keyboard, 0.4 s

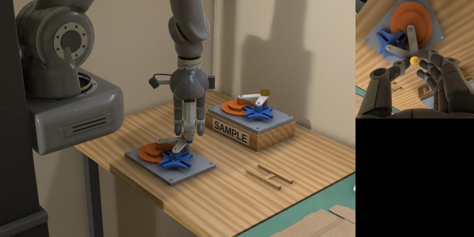R 27 597 1269, 0 100 0, 2 0 100, 22, tips 0 -24 176, 30 17 176, 0 22 178, -30 17 176. Base. Camera 674, 0 41 91, 100 1 0

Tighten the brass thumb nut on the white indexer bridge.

> w1 e31 x13 thumb 0 -3 1 index 0 2 1 middle 0 2 2 ring 0 1 1 B 0 0 -0.1
